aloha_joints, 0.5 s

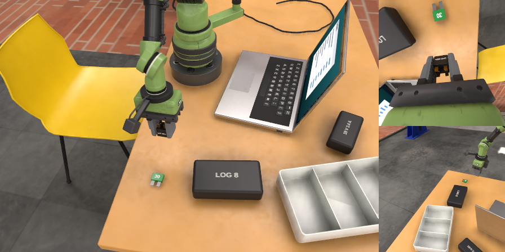R joints 44 47 98 -6 33 -7, 259 -250 105, 9 -7 -99, -73 -68 -2, 28. Camera 679 -388 614, -58 29 -76, 52 85 -8
[0.775, 0.820, 1.716, -0.112, 0.570, -0.130, 0.29]

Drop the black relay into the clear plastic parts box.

[0.499, 0.804, 1.641, -0.151, 0.467, 0.099, 0.23]
